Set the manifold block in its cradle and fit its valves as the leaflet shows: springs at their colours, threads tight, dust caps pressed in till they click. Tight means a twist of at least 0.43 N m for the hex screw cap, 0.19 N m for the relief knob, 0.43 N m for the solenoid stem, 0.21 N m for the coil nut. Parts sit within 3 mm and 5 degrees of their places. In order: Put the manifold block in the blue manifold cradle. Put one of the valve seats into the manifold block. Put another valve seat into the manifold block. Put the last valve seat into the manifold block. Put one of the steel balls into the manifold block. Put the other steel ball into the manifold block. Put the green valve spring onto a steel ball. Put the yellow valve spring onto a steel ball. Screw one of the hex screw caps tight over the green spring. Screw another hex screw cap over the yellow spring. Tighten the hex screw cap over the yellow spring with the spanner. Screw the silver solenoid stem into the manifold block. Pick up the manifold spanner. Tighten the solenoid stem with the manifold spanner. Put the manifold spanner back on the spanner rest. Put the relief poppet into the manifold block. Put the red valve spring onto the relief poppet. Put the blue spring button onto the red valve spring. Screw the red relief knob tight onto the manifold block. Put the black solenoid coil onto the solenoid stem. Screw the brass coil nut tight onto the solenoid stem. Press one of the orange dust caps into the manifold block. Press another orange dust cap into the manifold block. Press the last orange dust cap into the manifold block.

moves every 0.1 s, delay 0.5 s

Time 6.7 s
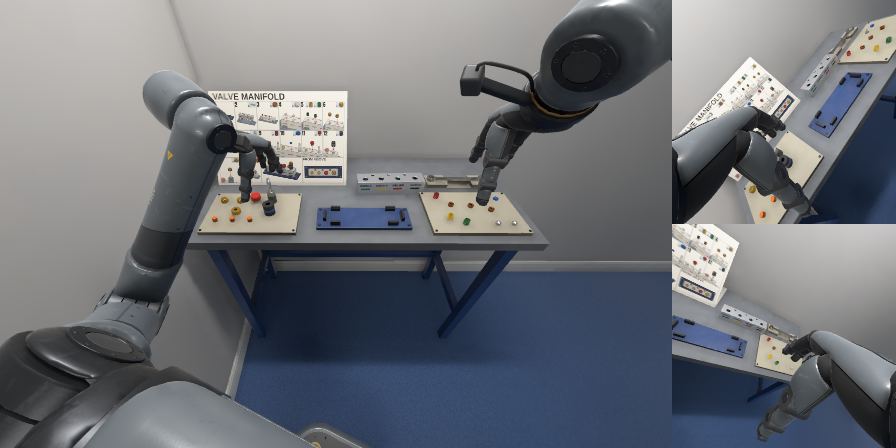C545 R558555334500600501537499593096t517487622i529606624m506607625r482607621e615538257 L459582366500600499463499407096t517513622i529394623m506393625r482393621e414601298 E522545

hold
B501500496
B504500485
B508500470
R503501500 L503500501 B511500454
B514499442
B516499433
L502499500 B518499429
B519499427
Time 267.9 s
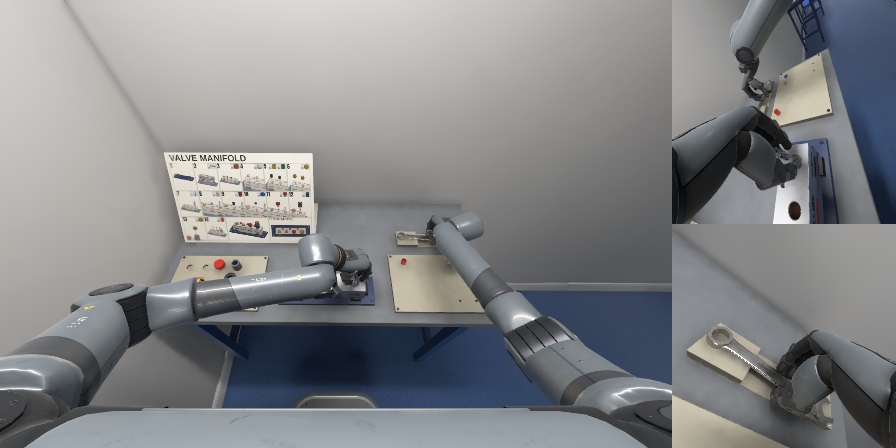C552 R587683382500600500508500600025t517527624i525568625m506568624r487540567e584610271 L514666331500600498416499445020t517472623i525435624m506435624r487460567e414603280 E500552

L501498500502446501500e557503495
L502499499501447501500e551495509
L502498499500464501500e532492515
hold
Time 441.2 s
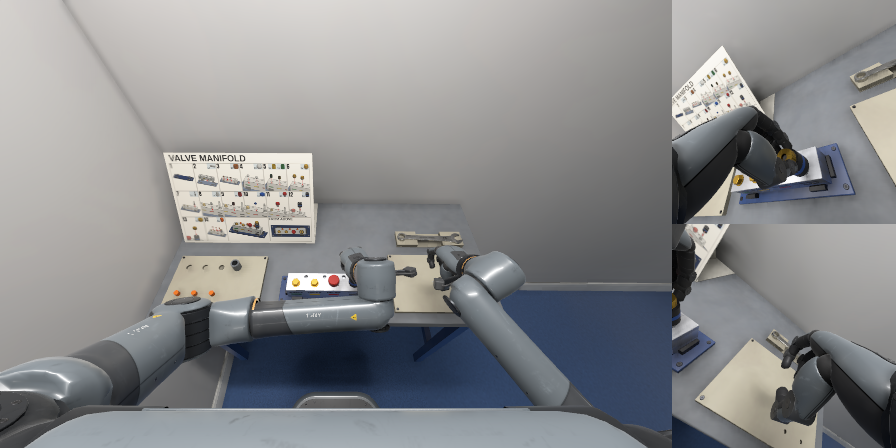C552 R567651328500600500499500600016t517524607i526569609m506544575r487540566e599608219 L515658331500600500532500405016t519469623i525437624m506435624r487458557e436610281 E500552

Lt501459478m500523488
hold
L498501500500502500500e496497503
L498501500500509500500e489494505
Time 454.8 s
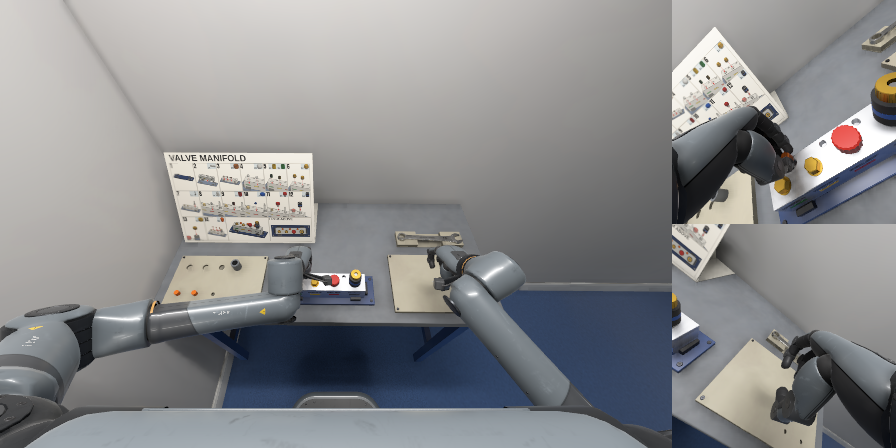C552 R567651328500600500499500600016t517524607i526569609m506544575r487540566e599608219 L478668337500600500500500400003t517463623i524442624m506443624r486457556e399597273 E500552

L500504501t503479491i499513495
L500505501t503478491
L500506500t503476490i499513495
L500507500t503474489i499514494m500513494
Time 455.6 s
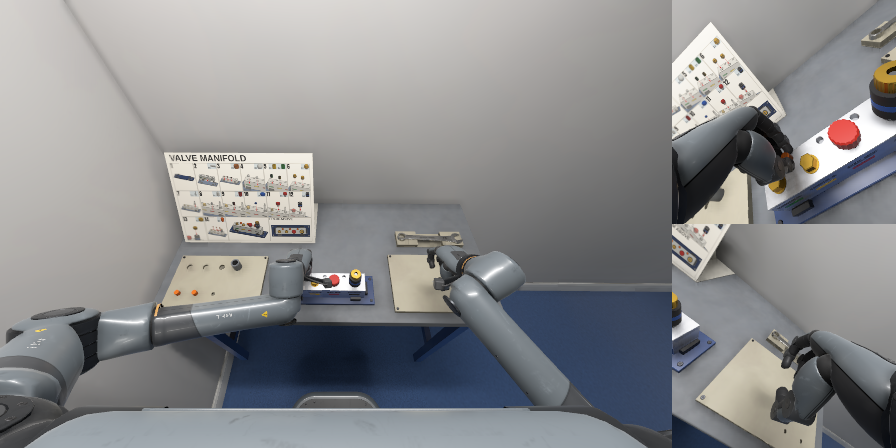C551 R567650328500600500499500600016t517524607i526569609m506544575r487540566e599608220 L478671337500600500500500400004t517464623i524443624m506444624r486457556e400598273 E500552

L500504501t502486495i499507497m500506497
L500502501t501500500i500501500m500501500e499497503
Lt500501500i500499500m500499500
L500502500t500501500i500498500m500498500
Lt500500499i500497500m500497500
L500501500t500501499i500497500m500496500
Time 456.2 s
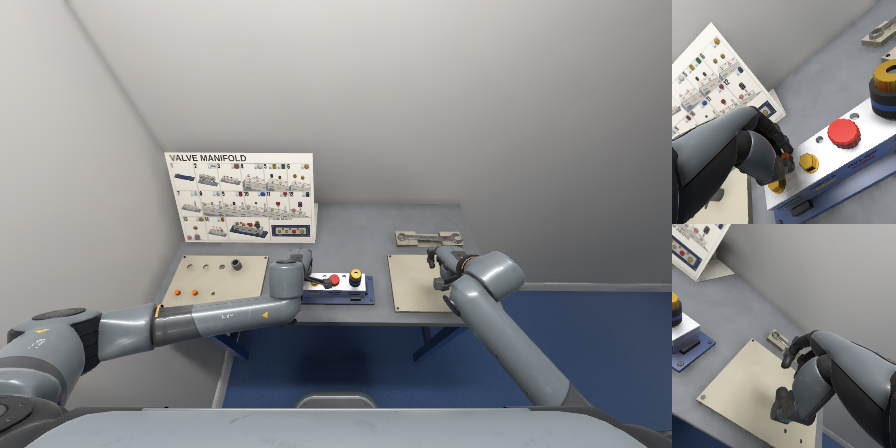C551 R567650328500600500499500600016t517524607i526569609m506544575r487540566e599608220 L478671337500600501500501400004t516464623i524443624m506444624r486457556e400598273 E500552

L500498500t500508500i501491500m500489500r500501504
L500493500t500511501m500488501r500501505
L500485500t500507501i501493501m500492501r500501505
L500477500r500501505
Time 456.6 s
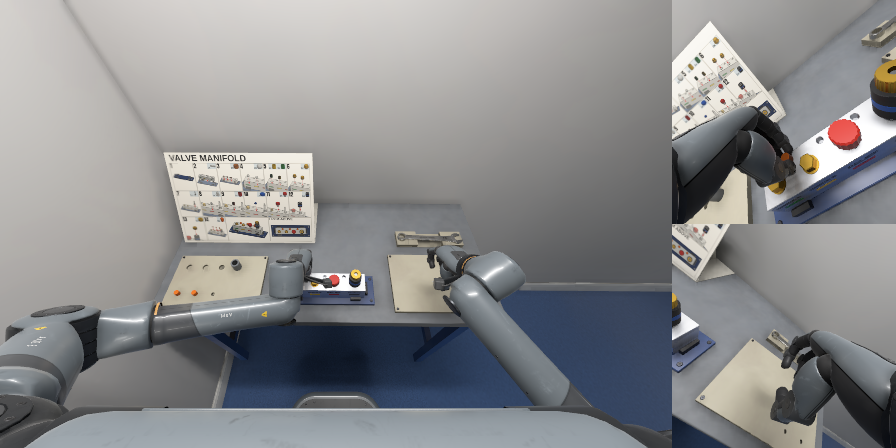C552 R567651328500600500499500600016t517524607i526569609m506544575r487540566e599608219 L478671337500600500500500400008t517467623i525442624m506443624r486457556e400597273 E500552

L500467500r500501505
L497461499t500499500e489484504
L483467497r500500502e481478497
L467478496m500501500e473474487
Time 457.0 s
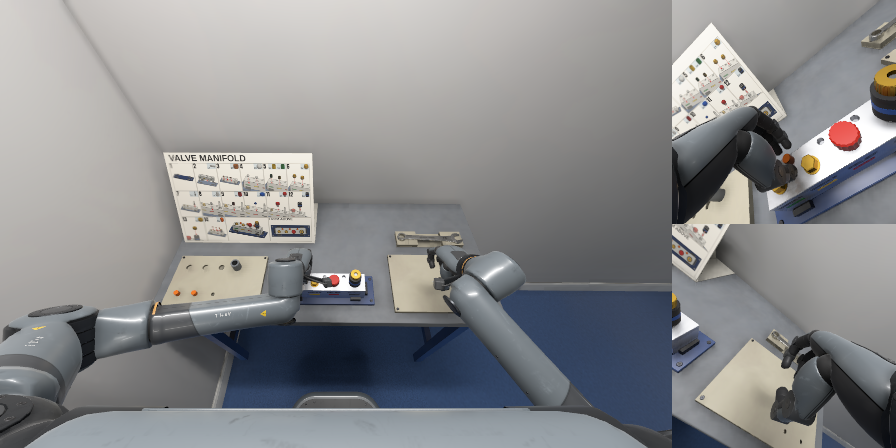C552 R567651328500600500499500600016t517524607i526569609m506544575r487540566e599608219 L478670337500600500500500400024t517474623i525434624m506433624r487458560e399597273 E500552

L454490494e468471477
L447496493e469467472
L445500492e472464470
L445500493e476462471
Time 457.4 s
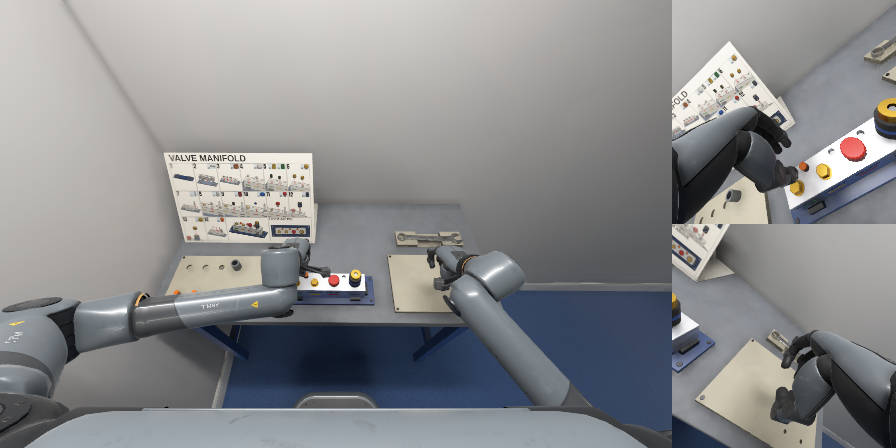C552 R567651328500600500499500600016t517524607i526569609m506544575r487540566e599608219 L477657337500600500500500400029t517476624i526431625m506430625r487460566e396592274 E500552

L446501493e481461473
L446503494e485461475
L445507496
L446511497
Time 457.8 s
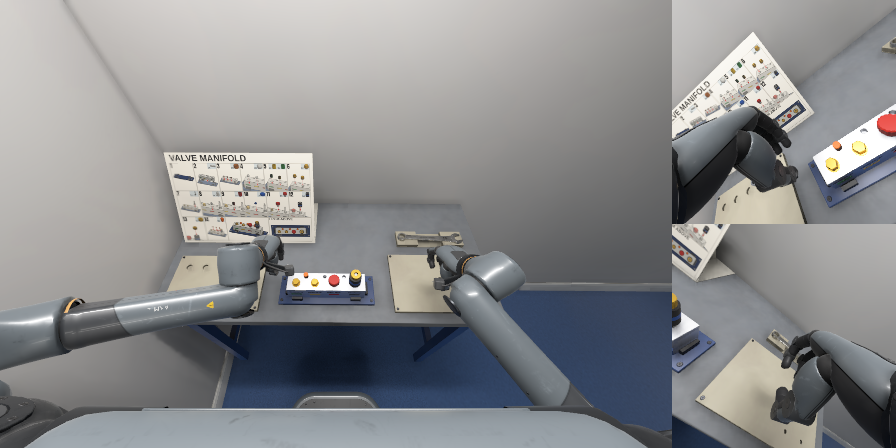C552 R567651328500600500499500600016t517524607i526569609m506544575r487540566e599608219 L456651334500600500500500400028t517476624i526431625m506431625r487459566e383580265 E500552

L450515499
L454517500
L456518500
L457517501
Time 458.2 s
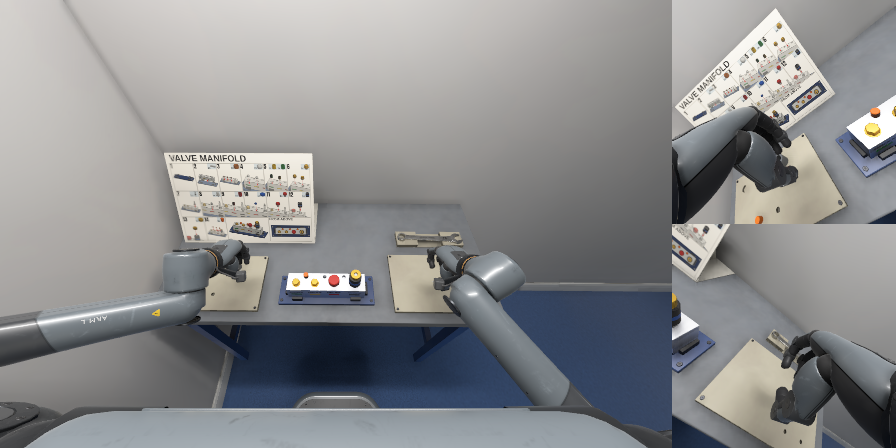C552 R567651328500600500499500600016t517524607i526569609m506544575r487540566e599607219 L432652331500600500500500400028t517476624i526431625m506431625r487459566e374563253 E500552

L459517501
L461517501
L467514501
L475510501
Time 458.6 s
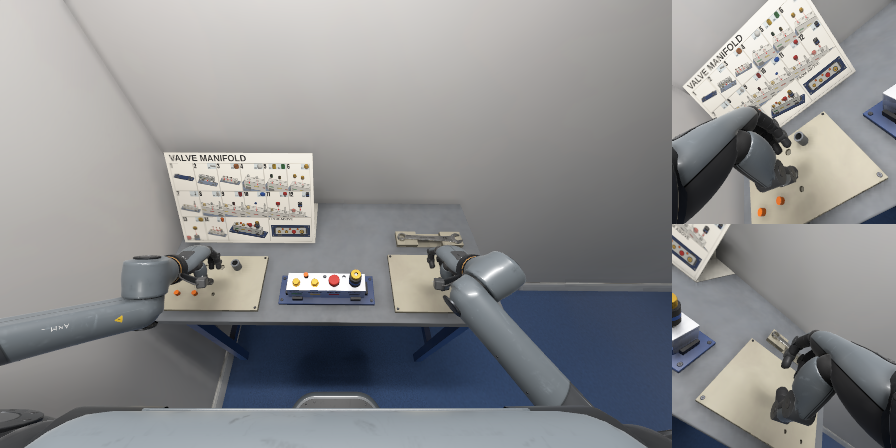C552 R567651328500600500499500600016t517524607i526569609m506544575r487540566e599608219 L411658331500600500500500400028t517476624i526431625m506431625r487459566e372556247 E500552

L486505500
hold
hold
hold
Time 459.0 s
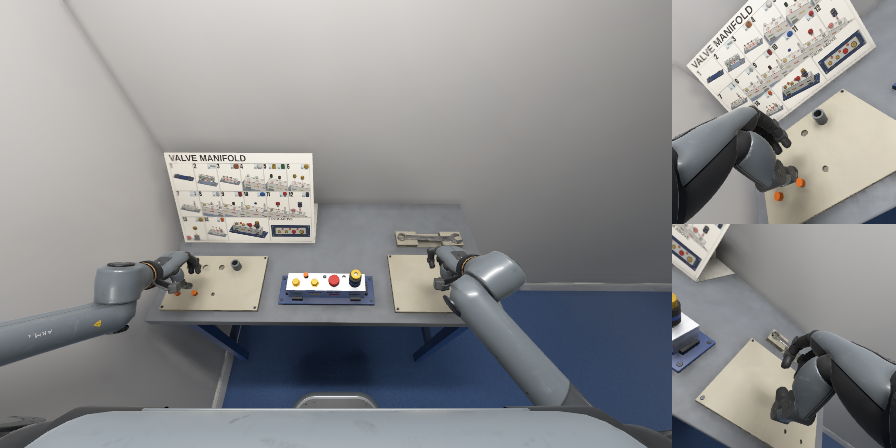C552 R567651328500600500499500600016t517524607i526569609m506544575r487540566e599608219 L394666331500600500500500400028t517476624i526431625m506431625r487459566e372557244 E500552

hold
hold
L500509498
L501519496
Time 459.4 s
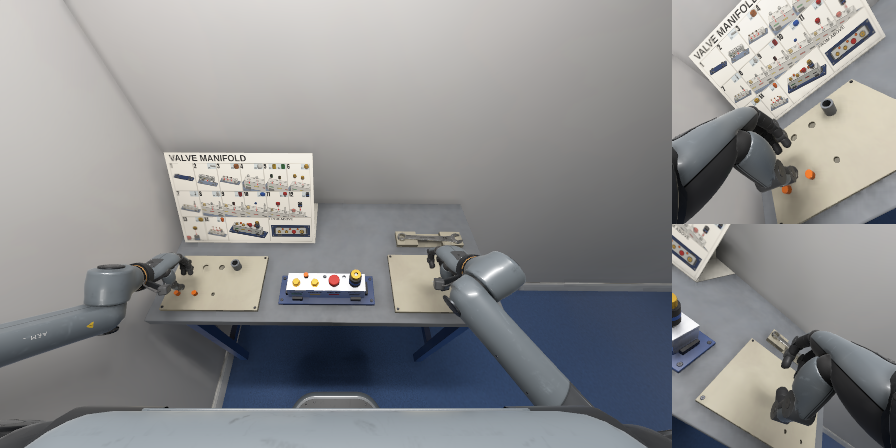C552 R567651328500600500499500600016t517524607i526569609m506544575r487540566e599608219 L389668331501600500500500400028t517476624i526431625m506431625r487459566e372559243 E500552

L501528494
L501531494
L501530494
L501523497e506521498
L501512499
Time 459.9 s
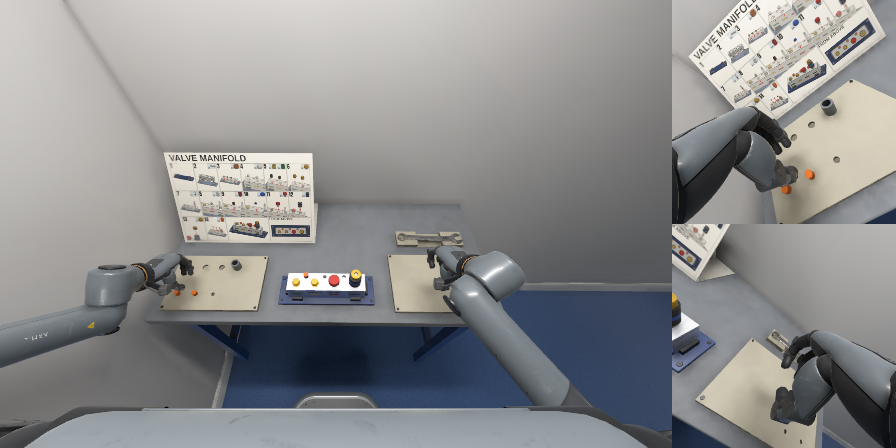C552 R567651328500600500499500600016t517524607i526569609m506544575r487540566e599608219 L389668331500600500500500400028t517476624i526431625m506431625r487459566e373561243 E500552

hold
L500500500
hold
Lt500497500i500504500m500503500
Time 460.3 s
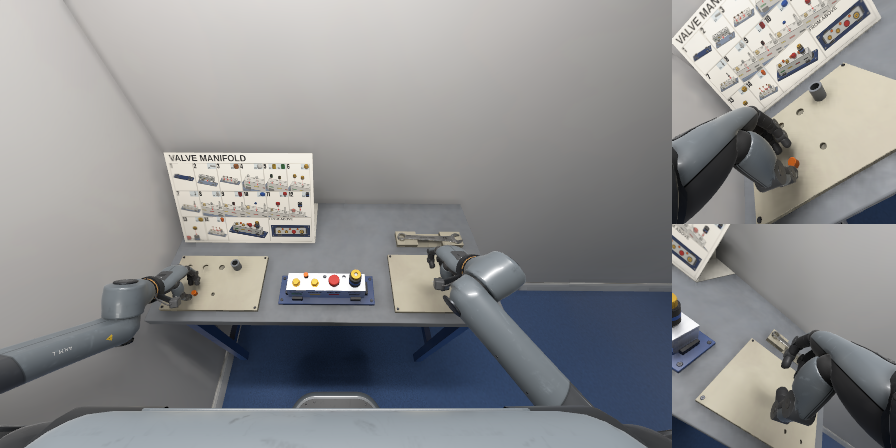C552 R567651328500600500499500600016t517524607i526569609m506544575r487540566e599608219 L389681328500600500500500400028t517476624i526431625m506431625r487459566e375573241 E500552

Lt500495500i499506500m500505500
Li499506500m500505500
Lt500496500i499506500m500505500
Lt500496500i499506500m500505500
Lt500496500i499506500m500505500
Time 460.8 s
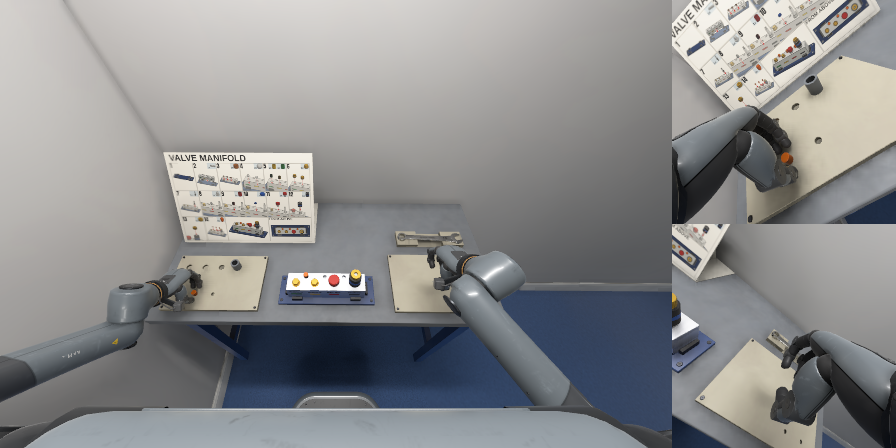C552 R567650328500600500499500600016t517524607i526569609m506544575r487540566e599608219 L389685328500600500500500400028t517476624i526431625m506431625r487459566e376575241 E500552

Lt500496500m500505500
Lt500496500
Lt500497499i500504499m500502499
Lt501490496i499508497m500504497r500500498
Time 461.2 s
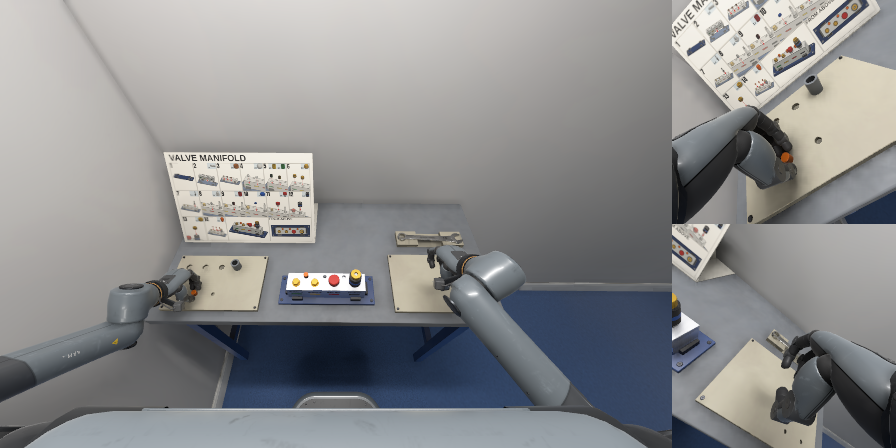C552 R567650328500600500499500600016t517524607i526569609m506544575r487540566e599607219 L389685328500600500500500400017t517471624i525438625m506437625r487459566e376575241 E500552

L500500500t502483494i499511496m500508496r500500497
Lt502481493i499511496m500508496r500500497
L500499500t502482494r500500497
L500494500i499511496r500500497
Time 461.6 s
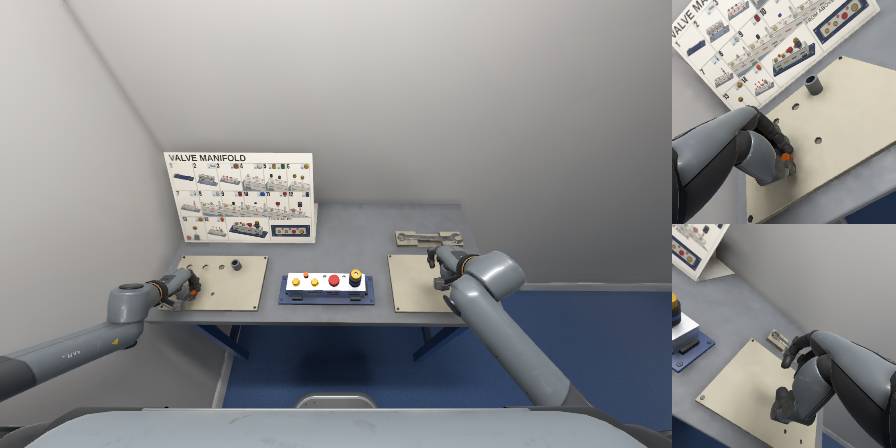C552 R567650328500600500499500600016t517524607i526569609m506544575r487540566e599607219 L389684328500600500500500400009t517468624i524442625m506442625r487459566e376575241 E500552

L500488500r500500497
L500482500r500500497
L503478500
L512471502r500499498
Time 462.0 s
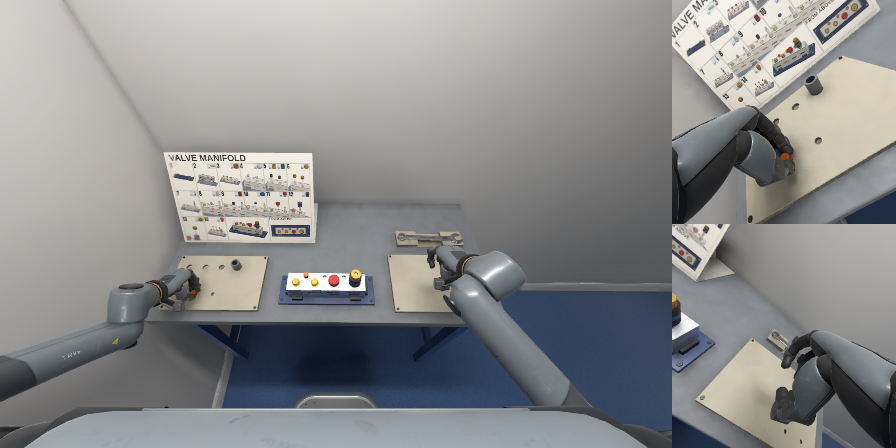C552 R567650328500600500499500600016t517524607i526569609m506544575r487540566e599608219 L389684328500600500500500400005t517466623i524444625m506443624r487459564e376575241 E500552

L524467504
L538474505
L548484507r500499499
L553490508e503507517
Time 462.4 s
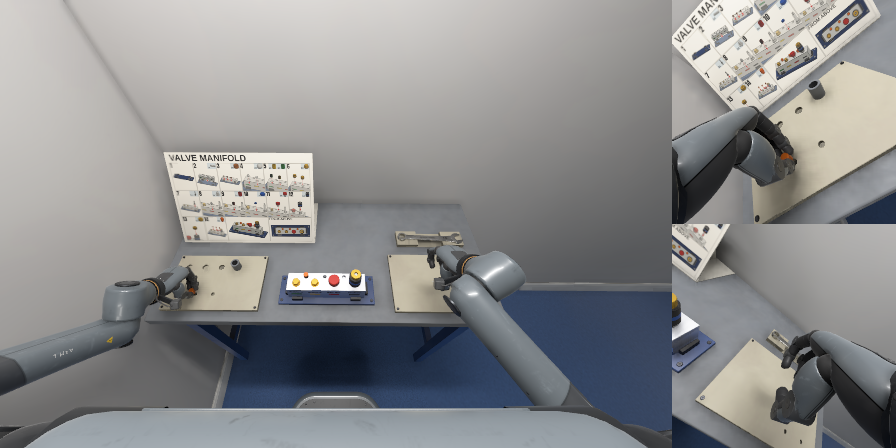C552 R567650328500600500499500600016t517524607i526569609m506544575r487540566e599608219 L389680328500600500500500400005t516465623i524444625m506443624r487459560e374571241 E500552

L553492508e504512517
L553492508e506518517
L554492508500501500500e508522518
L555493507500502500500e510525518
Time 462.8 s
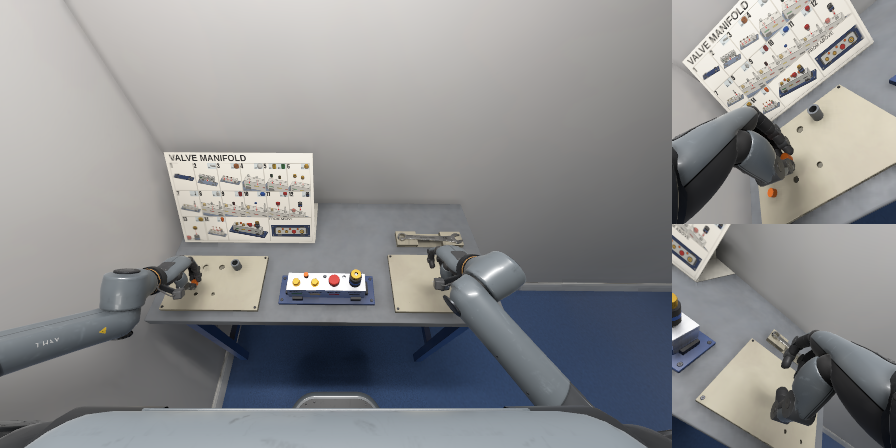C552 R567650328500600500499500600016t517524607i526569609m506544575r487540566e599608219 L399668330500600500501500400005t516465623i524444625m506443624r487458558e373561244 E500552

L555494506500503500500e513526520
L554496505500506500500e515525522
L554497503500508500500e517524522
L554498502500510500500e519523523
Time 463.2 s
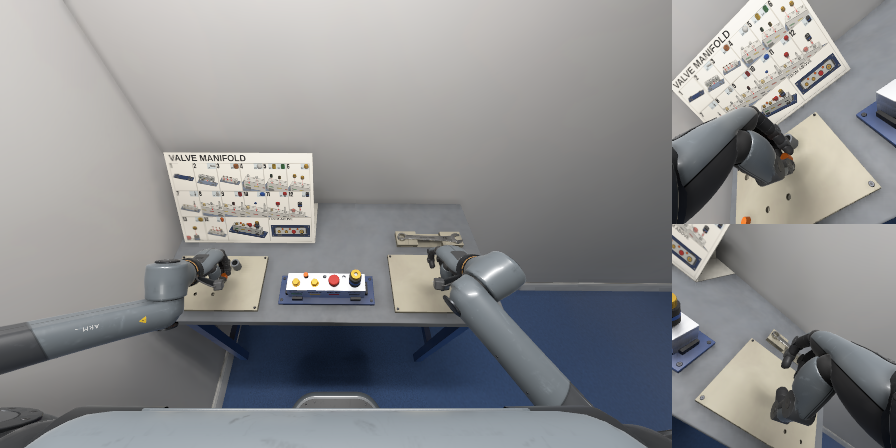C552 R567650328500600500499500600016t517524607i526569609m506544575r487540566e599608219 L422664333500600500501500400005t516465623i524444625m506443624r486458557e374566251 E500552

L555499501500512500500e520521523
L555500500500513500500e522520524
L554499500501513500500e524518524
L552500500500512500500e525516523
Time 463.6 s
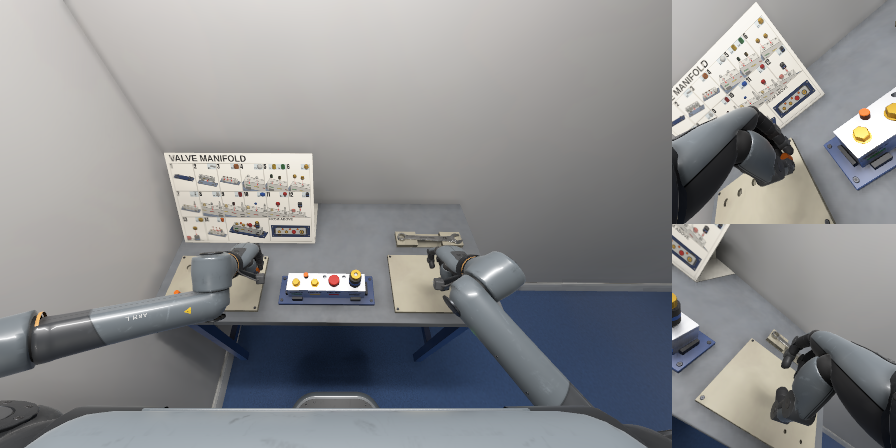C552 R567651328500600500499500600016t517524607i526569609m506544575r487540566e599608219 L443662336500600500497500400005t516465623i524444625m506443624r486458557e380577260 E500552

L548500500500511499500e526513521
L535502500500508499500
L522505500500505500500
L510505500500503500500
